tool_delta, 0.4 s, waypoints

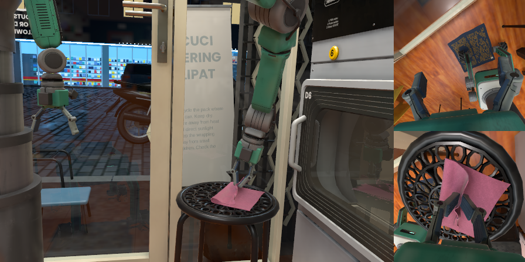R 144 319 950, -22 97 10, 90 24 -37, 3. L -429 181 950, 0 100 0, 98 0 -18, 116. Base. Camera 811, 1 16 99, 100 -4 0

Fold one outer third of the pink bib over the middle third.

R501481496535502505497 L500500500500500500500 B500500500
